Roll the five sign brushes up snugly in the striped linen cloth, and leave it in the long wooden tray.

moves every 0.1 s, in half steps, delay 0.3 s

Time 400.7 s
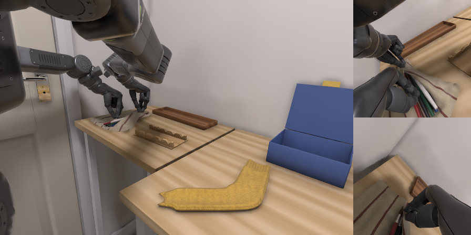C518 R462560465513598488568500574000t515539626i524551626m506549627r490542558l478541553e482505386 L441561441513598488432500427000t514460624i524453625m507451625r490459561l479460555e379499363

hold
Li501497500
hold
hold
R500496496 L499494494
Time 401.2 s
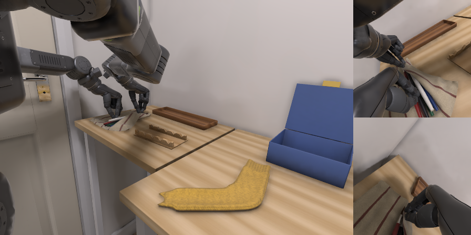C518 R461561466513598488568500574000t515539626i524551626m506549627r490542558l478541553e481505386 L440561441513598488432500427000t514460624i524453625m506451625r490459561l479460555e380500363

hold
L497496493
hold
hold
hold
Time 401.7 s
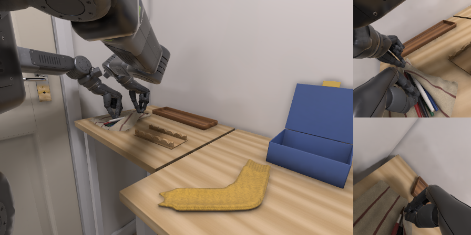C518 R461561465513598488568500574000t515539626i524551626m506549627r490542558l478541553e481505386 L440561441513598488432500427000t514460624i524453625m506451625r490459561l479460555e379500363

hold
hold
hold
hold
hold
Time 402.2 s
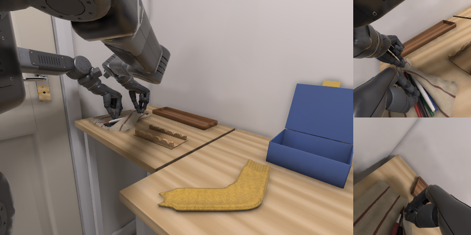C518 R461561465513598488568500574000t515539626i524551626m506549627r490542558l478541553e481505386 L440561440513598488432500427000t514460624i524453625m506451625r490459561l479460555e379500363

L494490494t500498499i502494502m499500500
L490482489t500505500i503488503m500493501r500500501l500500501
L488472481500496500500t500517500i503482502m500484501r500501503l500500502e439496511
R499496494 L492468471498490499500t499522500i500479500m500480501r500502504l500500503
R498494492 L502468466499476497500t500517500i500484499m500483500l500500502
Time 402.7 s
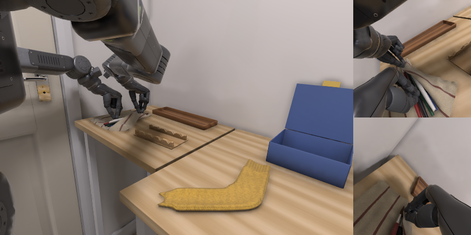C518 R461561465513598488568500574000t515539626i524551626m506549627r490542558l478541553e481505386 L440560440513598488432500427000t515459624i525450626m506450625r490459561l479460555e378500363

R499494490 L515474462498466496500i499488499r500500502l500500502
R499494490 L533484459497454493500i498496499
R497494489 L545494462497448493500t501500500r500499501
R497496489 L557506470500450493500l500501501
R496496488 L562512477503454492500
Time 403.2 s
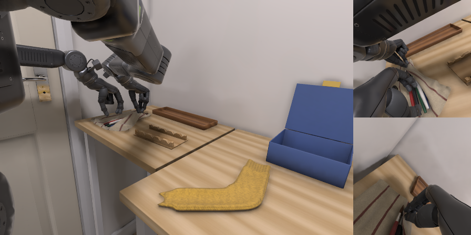C518 R461560464513598488568500574000t515539626i524551626m506549627r490542558l478541553e482506386 L441554434516598490446500416039t514481624i526426626m506428626r490460565l478460558e362498365

R497496489 L552516485504464493500t500499501e552530488
L539514491503474495500l501500500e546530487
L519508496i500501500
R498496496 Lt500499500
hold
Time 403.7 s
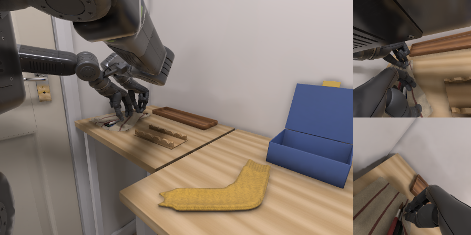C518 R461560462513598488568500574000t515539626i524551626m506549627r490542558l478541553e484506385 L454557429524597498479503402039t515480624i524426626m506427626r490460566l478461560e369500364

hold
hold
hold
hold
L498498499
L498498499500498500500
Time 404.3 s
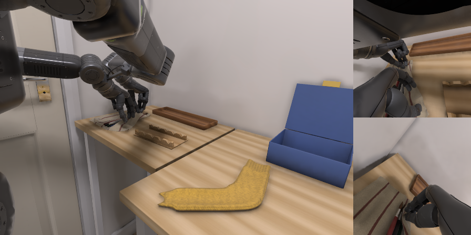C518 R461560462513598488568500574000t515539626i524551626m506549627r490542558l478541553e484506385 L456558428525597499483504402037t515479624i524427626m506427626r490460566l479461560e372502363

hold
hold
hold
hold
L498502496
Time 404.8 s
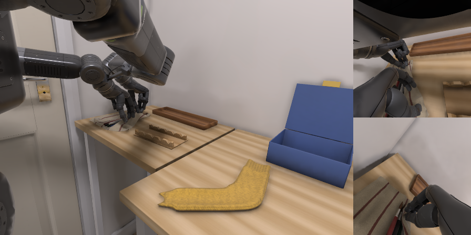C518 R461560462513598488568500574000t515539626i524551626m506549627r490542558l478541553e484506385 L456558429525597499484504401037t515479624i524427626m506427626r490460566l479461560e372502363

L498510496
L499518494
L499522494
L499522494
L498520496502500501500
L498516496
L499514497
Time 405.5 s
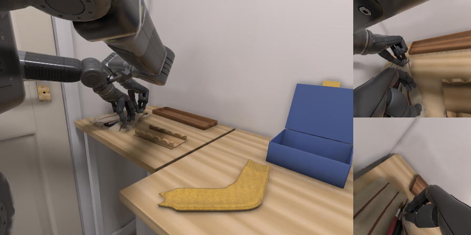C518 R461560462513598488568500574000t515539626i524551626m506549627r490542558l478541553e484506385 L456561428525597499484503401037t515479624i524427626m506427626r490460566l479461560e373504363

L499510497
L499508497
hold
hold
L498508499t500498500i500504500m500503500
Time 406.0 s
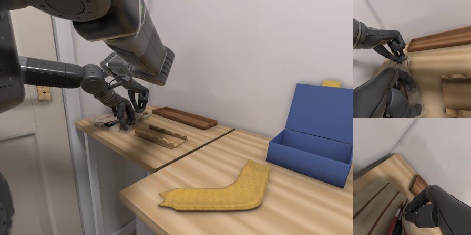C518 R461559462513598488568500574000t515539626i524551626m506549627r490542558l478541553e484506385 L456565428524597500484504401037t515479624i524427626m506427625r490460566l479461560e374506362

R498498499 Lt500496500i500506500m500505500
L497508501i500506500
L499508502t500495500i500506500m500505500
L498508503t500495500i500506500m500505500
Lt500495500i500506500
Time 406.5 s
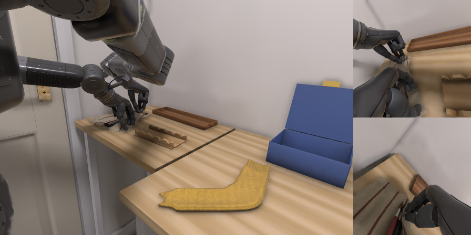C518 R461560462513598488568500574000t515539626i524551626m506549627r490542558l478541553e484506385 L456565428524597500484504401035t515480624i524431626m506429625r490460566l479461560e374506362

L499508502t500494500i500506500m500505500
L499508502t500493500i500506500
L498508503i500506499m500505500
Lt500492499i500506499m500504500
L498510503t499491499i500506500m500504500
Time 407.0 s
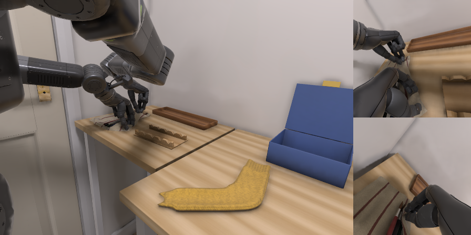C518 R461560462513598488568500574000t515539626i524551626m506549627r490542558l478541553e484506385 L456565429524597500484504401025t515478625i524440626m506435625r490460566l479461560e375506362

Lm500504500
L497508501t499494500i500505500m500504501
Lt499495500i499505499
L496508500t499495500m500504501
Lt500494500m500504501
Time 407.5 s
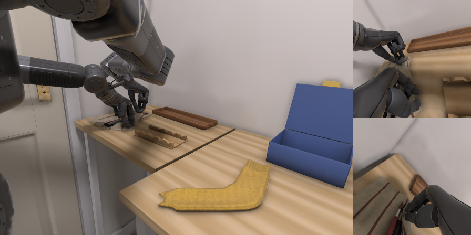C518 R461560462513598488568500574000t515539626i524551626m506549627r490542558l478541553e484506385 L457565430524597500484504401010t516470625i524448626m506441624r490460566l479461560e376505361

L495502497t500494500m500504501
L493494496t500493500m500504501
L489486495t500492500m500506500
L486478496t500491499m499507499
L483472497t501492497i499502499m499505497
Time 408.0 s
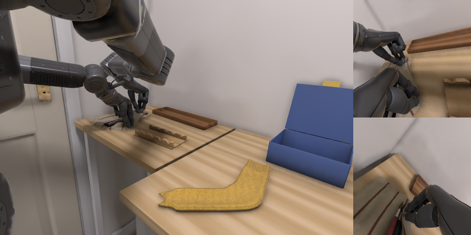C518 R461560462513598488568500574000t515539626i524551626m506549627r490542558l478541553e484506385 L457565431524597501484505401000t515464625i524452625m507446625r490460566l479461560e376505361

L482472498t502487495i498506497m499506496r500500498l500500498
L487482499t502481493i498508497m499508495r500500497
Lt503480493i498508497m499508496l500500497
Lt503480493r500500497
Lr500500497l501500498
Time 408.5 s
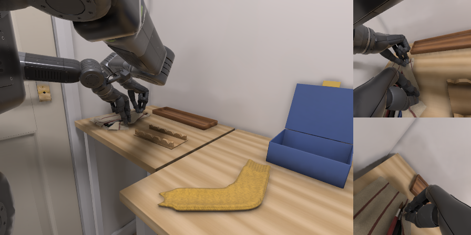C518 R461560462513598488568500574000t515539626i524551626m506549627r490542558l478541553e484506385 L453561431524597500484504401000t514462626i523453625m506449626r490460566l479461559e372504363

Ll501499498
Lr499500497l501499498
Ll500500498
Lr500500497l500500498
L496494500500504500500r500499497l500500498
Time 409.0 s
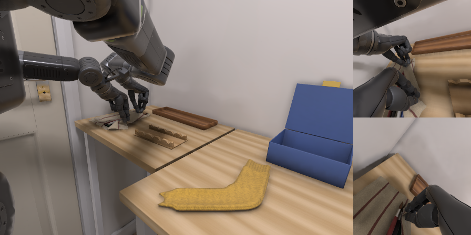C518 R461560462513598488568500574000t515539626i524551626m506549627r490542558l478541553e484506385 L453560431524597500484504401000t514461625i524455624m505449625r490460560l479460555e371503363

L493492500499508502500e497488505
R498496499 L488486504498514503500l500499498
R498494499500502500500 L484482507497520505500r500499499
R498494499 L480480509497526505500
L477480509498528503500r500498499l500499500
R498496499 L475482510500528504500
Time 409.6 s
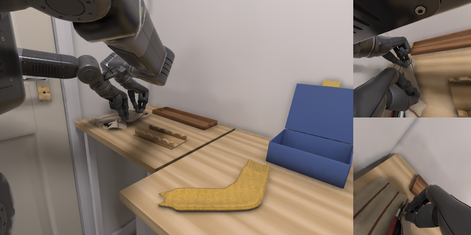C518 R461560462513598488568500574000t515539626i524551626m506549627r490542558l478541553e484506385 L452559431522597497477503403000t514461625i524455624m505449625r490459557l479459552e370502364

L474484512501528506500
L475488513502528504500
L474492515501528503500
R498496499 L474496515501526503500
R497496501 L474502515501524503500
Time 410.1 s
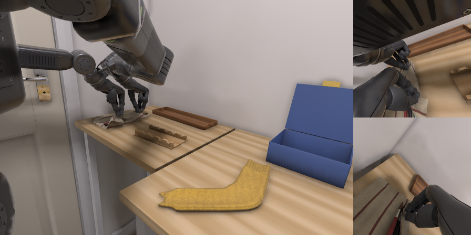C518 R460559463513598488568500573000t515539626i524551626m506549627r490542558l478541553e484506385 L446555434517598492456500410000t514461625i524455624m505449626r490457556l478458551e368499365

R497498501 L475506513502520501500
R497498501502500501500 L475510513500518500500
R496500502 L479512511500516500500
R496500502 L483514508500512500500
R496500502 L486512508502508501500
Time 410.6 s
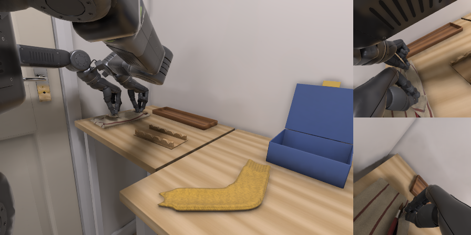C518 R460559463513598488568500573000t515539626i524551626m506549627r490542558l478541553e483506385 L440556439513599489439500421000t513460625i524455624m505449626r490457556l478458551e369499365

R496498502 L487512506
R496498502 L489508503500504500500
L491506499
R498498499 L497502498
R499498497500500500500
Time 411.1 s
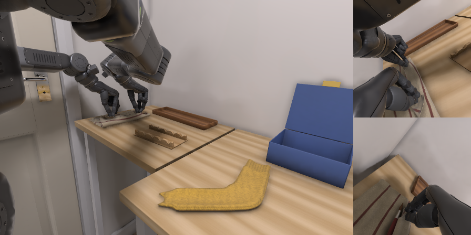C518 R460560464512599488568500573000t515539626i524551626m506549627r490542558l478541553e482506386 L437559441512599488433500426000t513460625i524455624m505449626r490457556l478458551e374500364

hold
hold
hold
hold
L496496495
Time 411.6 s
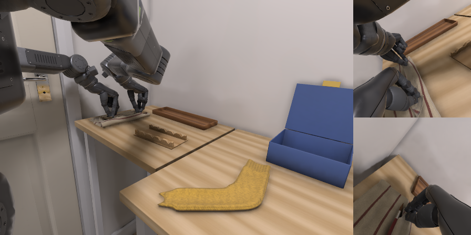C518 R460560464512599488568500573000t515539626i524551626m506549627r490542558l478541553e481506386 L436560442512598488432499427000t513460625i524455624m505449626r490457556l478458551e376500363

hold
L496496495
hold
hold
Rt500509497i499498499m500496497r500500501 Lt503484495i498503499m500506497r499500500
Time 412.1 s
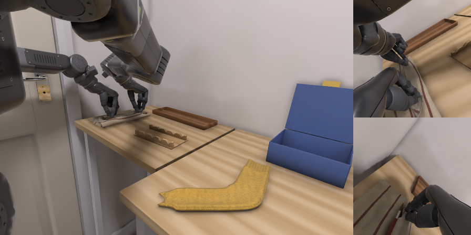C518 R460560464512599488568500573000t515539626i524551626m506549627r490542558l478541553e481506386 L436560442512599488432499427000t513460625i524455624m505449626r490457556l478458551e375500363

R498498499t500499499i500507501m500506499r500499502l501499502 L496496495t502497498i501492502m501496499r499500503l501502502
R499498502t500487499i501517500m500519500r500499504l500499503 L494496494t502513499i501479502m501484499r500502507l501502506
R500496504t499481499i501520500m499521499l501498506 L493498493t501520500i501475502m500483500r500502506l501502507
R501496506i499514500 L493498493t500520500i500480500m500482500
R501496506i499508499m500509498r500500502 L491498492t500511500i499488499r500500502l500501503e485496502
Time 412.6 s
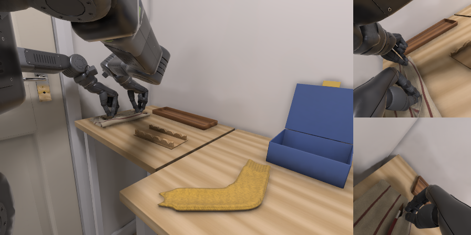C518 R460560465512599488568500573000t516539625i524554626m507552626r490541559l479541554e481506386 L436560441512599488432499427000t514460625i524452625m506446625r490457557l478459552e375500363

R500494504m500504499r500500502 L490494494502500501500m500495500r500500502l500500502e481492504
R498490506502500501500i500502499m500502500r500500502l500500501 L490488494r500500502e478490505
R498482506504500505500r500500502 L489480495505500503500r500500502e475490506
R498474506507500507500 L489474495507500504500
R497470508509498508500 L485470498509500508500r500501501
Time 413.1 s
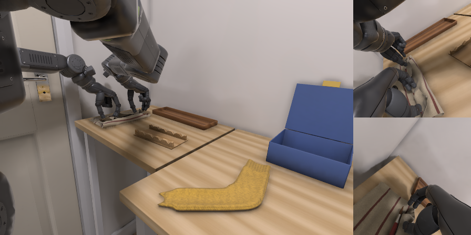C518 R460560467512599488568500573037t515521624i524572625m506573625r490541564l479539559e480505386 L434560441512599489432500427038t515480624i524427626m506426625r490459564l479461559e371500364

R494472510511496509500r500499501e518488502 L484472499510500511500
R486478515511494512500 L479480503511500512500
R478488517512490515500 L477488507513500513500
R474498519515488517500 L471496512516500515500
R471502520517486518500 L470502514518500516500
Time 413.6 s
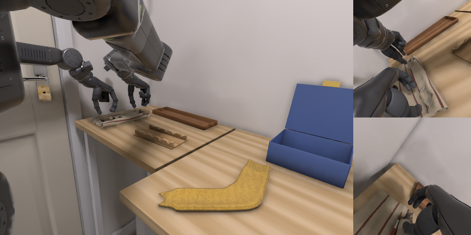C518 R459555470506600495567500574038t515520624i524573625m506574625r490540566l479539560e483503386 L431555441506600495432500427038t515480624i524427625m506426625r490460566l479461560e364497365

R468502520517484518500 L470504514516500515500
R469504519516486515500 L471504512515500514500
R477502514511488512500 L477502509512502510500
R485500509509492508500 L485502505509502508500
R492498505
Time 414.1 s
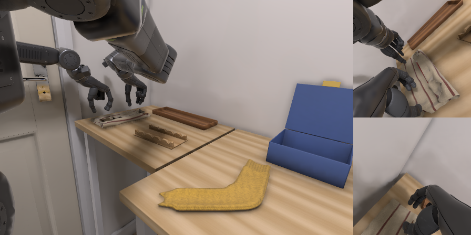C518 R452555475492599507559499581038t515520624i524573625m506574625r490540566l479539560e486505385 L424555445493599508432501427038t515480624i524427625m506426625r490460566l479461560e359494366

hold
hold
hold
R493504500 L492506502500494500500
R487514506500502500500 L487514509502488501500
R478528512500504500500 L480528516503480499500
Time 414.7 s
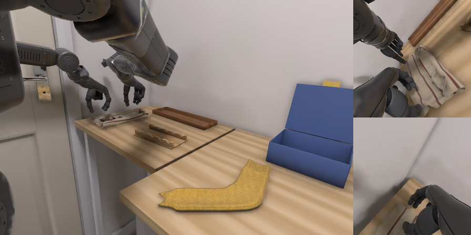C518 R449555478487598512555497584038t515520624i524573625m506574625r490540566l479539560e486506385 L421555447489598513431502427038t515480624i524427625m506426625r490460566l479461560e358494366

R475534517 L478532519501476498500
R477532514500504500500 L479534518501478498500
R485526509 L485528512500484500500
R492520502 L492522505
R498514499 L496514500
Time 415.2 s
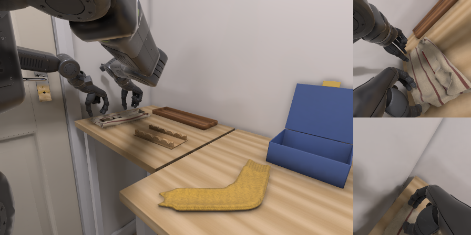C518 R445561481487598512556498583038t515520624i524573625m506574625r490540566l479539560e479507386 L418561451487598512442502419038t515480624i524427625m506426625r490460566l479461560e361496366

R499510497 L498512496
R499508497 L498508496
hold
R499506497500502500500
L499508497
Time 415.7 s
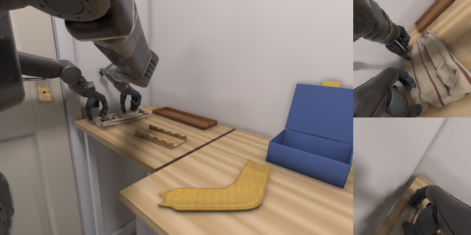C518 R444565482487598512557497582038t515520624i524573625m506573625r490540566l479539560e473508386 L416565452487598512446503416038t515480624i523427625m506426625r490460566l479461560e365499365

Lt500499500i501499500
Rt501500500
R498508496t501505500i500496500m500496500 Lt500495500i501504500m500505500
R497508493 L500508500
R495508492i500496500m500496500 Lm500505500
R495508492t501505500i500496500m500496500 L502508501500500500500t501495500i500505500m500505500
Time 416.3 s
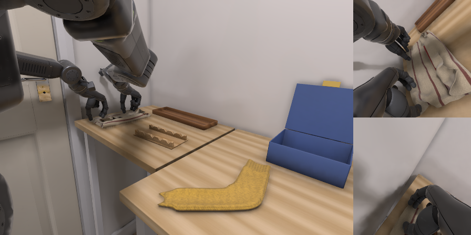C518 R444565482487598513558497582038t515520624i524573625m506573625r490540566l479539560e473508386 L417565452486598512446502416038t515480624i523427625m506427625r490460566l479461560e366499365

R495508492i500496500m500496500 L502510501t501495500m500505500
R495508492t501504500i500496500m500496500 L502510501t501494500i500505500m500505500
R497508493t501504500i500496500m500496500 L501510503t501493500i500505500m500505500
R497508493t501504500i500496500m500496501 L502510504t502492499i500505500m500505500
R495508492i500496500 L501510503t502492499i500505500m500505500
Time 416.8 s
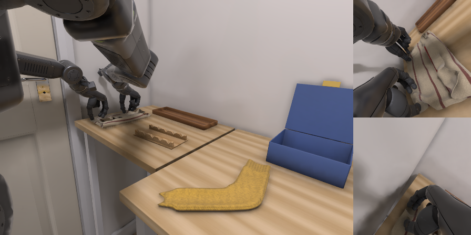C518 R443566481487598513558497581026t514526624i524566625m506567625r490540566l479539560e473508386 L417565453487598512446503416029t513478625i524432625m506435625r490460566l479461560e367499365

R495508492t501504500i500496500m500496501 L501510503t502492499i500505500m500505500
R494508491t500504500i500495500m500496500 L499510502t501495500i500504500m500505500
R495510490t500504500i500495500m500496500 L500510500t501496500i500504500m500505500
R495510490t500504500i500495500m500496501 L498510499t500496500i500503500m500505500
R495508490t500503500i500495500 L500510500t500495500i500504501m500505500
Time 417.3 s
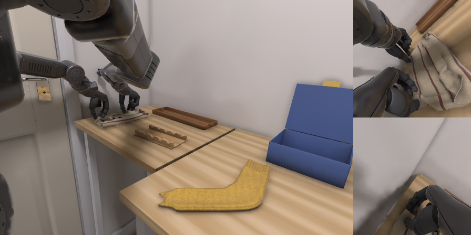C518 R443566480487598513558497581016t515531624i524560625m506562625r490540566l479539560e474509385 L418565455487598512446503416012t515469624i523440625m506443625r490460566l479461560e371499364

R495508490t500503500i500495500m500497501 L499510502t501494500m500505500
R495510490t500504500i500495500m500496501 L499510502t501494500i501504500m500505500
R495510490t500504500i500495499 L498510499t500494500i501505500m500504500
Rt500504500i499494499m500496501 Lt500493499m500504499
R497506493t500504500m500496500 L498508496i500505499
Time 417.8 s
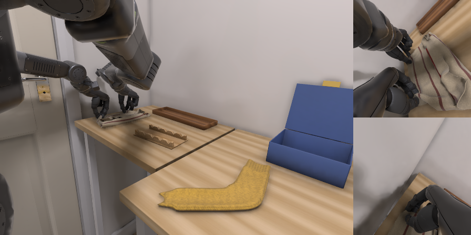C518 R442566479487598513558497581004t515536624i524553626m507557625r490540566l479539560e475509385 L419565456487598512446503416001t515464625i523447625m506449626r490460566l479461560e376499364

R497498493t500505500m500496500 L498500496t501490497i499503499m499506497
R501488491t500507499m500495500 L500490493t501485496i498505498m499508496r500499498l500500498
R505478489t500505499 L505480489t502479493i497507497m499511494r500500497
R510470485t501503499m499494499 L510470485l501500497
R511466483t501509498m499496498l500500499e532488501 L511466483t501484495i498506498m498509496r500500497
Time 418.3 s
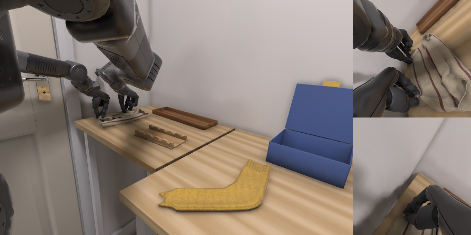C518 R441565478487598513558497581000t514538625i524549625m507553625r490540566l479539560e476510385 L419565456487598511446502416000t515464626i524450626m506450627r490460566l479461560e378499363

R511474486t502515495i498494498m499494496r500500498l501500498e525490502 L508474484t500488496i499505498m497507496r500500497l501499498
Rt502519493i497492497m499492495r500500497l501500497 L505486489l500500498
R500494496r500500497 Lr500500497l500500498
Rr500500497l501500497 Lm499507497r500499498l500500498
Rr500500497 Lr500499498l500499498
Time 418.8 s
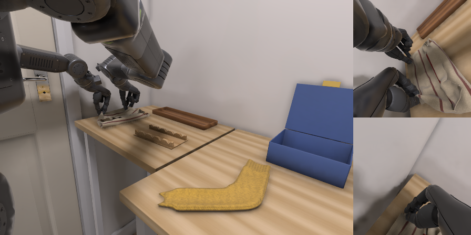C518 R444560475487598513558497581000t515540625i525550626m506552626r490540565l479539559e483508385 L422560453486598512446503416000t515464626i524449626m507450627r490460561l479460556e370497365

Rl501501498 Lr500499499
Rr500500497l500500498 L498496496r500499499
Rl500500498
R502496497r500501497l500500498 L499494494500502500500
R505492492499502502500l500501498 L505492489500506500500
R512488484501508503500 L513486482501510503500
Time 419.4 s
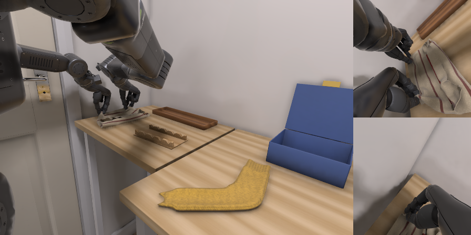C518 R444559475487598512558497581000t514540625i524549625m506551626r490540560l479539555e483508385 L422560453487598512446502416000t515464626i524449626m507450627r490459558l478459553e370496365

R522482476500514504500r500501499l500501499 L524478473501516506500
R529478469501516506500r500501499l500501499 L530472467501518506500
R532476468501514506500 L531472465501518506500
R530478467501510506500r499501499l500501499 L531474465501514506500
R528480470502508504500r499501499 L530478467502510504500
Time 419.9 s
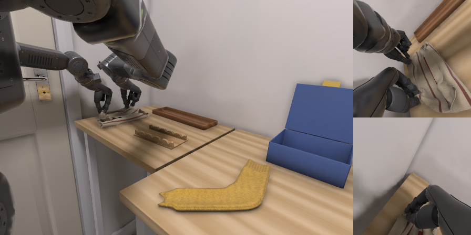C518 R446558473486598513562498579000t514540625i524549625m506551626r490541557l479540552e487509384 L424557451486598513441502420000t515464626i524449626m507450627r490458558l478459553e368495366

R528484470504504505500r500502499 L529482469504506505500
R526486474506502506500 L528486470504502505500e507502497
R526490474506500506500r500501500 L528490470506500506500e511502497
R524496473506500506500 L528496470506500506500
R524500473506500506500 L526502469506500506500
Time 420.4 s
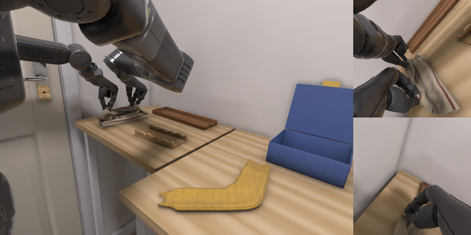C518 R454553466483597516568500573000t514540625i524549625m506551626r490542556l478542551e498510380 L432552444483597516432500426000t515464626i524449626m507450627r490458558l478459553e366492366

R523504474505500508500 L525504471506500506500e517516496
R522506476505498508500 L524508473507500507500e518520495
R521510478507500507500 L522512476507500507500e522518495
R518514478507500507500 L521516478507500507500e523518493
R517514480507500507500 L518518478507500507500e524528492
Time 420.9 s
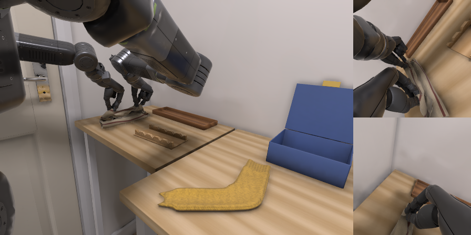C518 R460553460478595521568500573000t514540625i524549625m506551626r490543556l478542551e508511374 L439552437478595521432500427000t515464626i524449626m507450627r490458558l478459553e368493366

R513516482506500506500 L517520480506500506500e524530489
R512518484506500506500 L513520482506500506500
R510518488506500506500 L511520486506500506500
R510520488506500506500 L507522488506500506500
R506516490504500505500 L506518490504500505500e518522490
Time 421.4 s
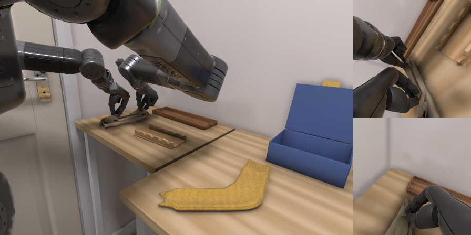C518 R465556456472592526568500573000t514540625i524549625m506551626r490543556l478542551e516513367 L444556433472592526432501427000t515464626i524449626m507450627r490458558l478459553e372499364

R504512493 L505514492502500504500e515528488
R503504495502500501500
L499502497502500501500
R499498497
hold
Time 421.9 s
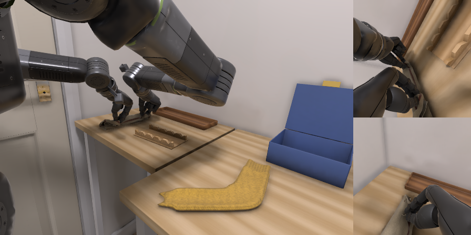C518 R467561454468590530568500573000t514540625i524549625m506551626r490543556l478542551e519515364 L447561431468590529432500427000t515464626i524449626m507450627r490458558l478459553e376504362

hold
hold
hold
hold
hold
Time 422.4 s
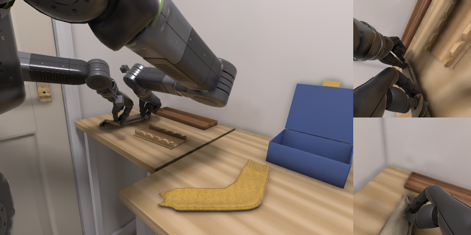C518 R467561454468590530568500573000t514540625i524549625m506551626r490543556l478542551e520515363 L447561430468590530432500427000t515464626i524449626m507450627r490458558l478459553e376505362

hold
hold
hold
hold
hold
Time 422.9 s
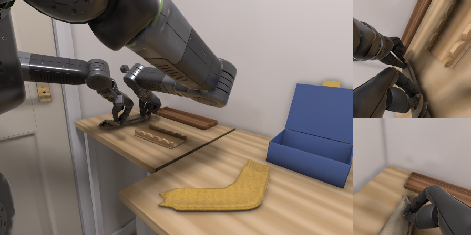C518 R467561454468590530568500573000t514540625i524549625m506551626r490543556l478542551e520515363 L447561430468590530432500427000t515464626i524449626m507450627r490458558l478459553e376505362

hold
hold
hold
hold
hold
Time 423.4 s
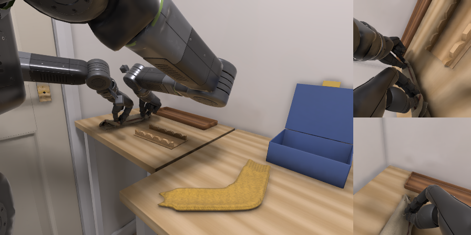C518 R467561454468590530568500573000t514540625i524549625m506551626r490543556l478542551e520515363 L447561430468590530432500427000t515464626i524449626m507450627r490458558l478459553e376505362

hold
hold
hold
hold
hold
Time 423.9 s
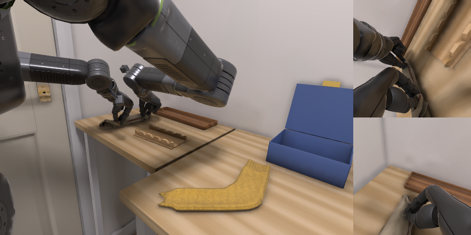C518 R467561454468590530568500573000t514540625i524549625m506551626r490543556l478542551e520515363 L447561430468590530432500427000t515464626i524449626m507450627r490458558l478459553e376505362

hold
hold
hold
hold
hold
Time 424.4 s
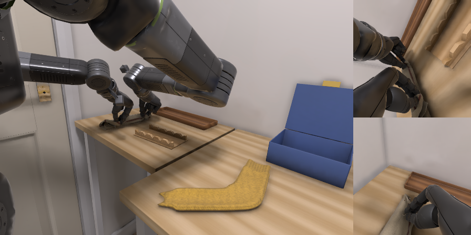C518 R467561454468590530568500573000t514540625i524549625m506551626r490543556l478542551e520515363 L447561430468590530432500427000t515464626i524449626m507450627r490458558l478459553e376505362

hold
hold
hold
hold
hold
